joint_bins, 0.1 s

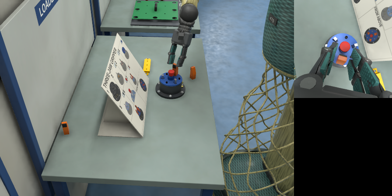R joints 105 68 40 138 48 38 36, 507 -222 148, 30 36 -88, 76 -65 -1, 35. Torso joints 833. Base. Camera 821 990 944, -11 -77 -63, -99 15 0

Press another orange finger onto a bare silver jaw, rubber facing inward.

139 130 118 129 145 123 100 155 128 128 128 128
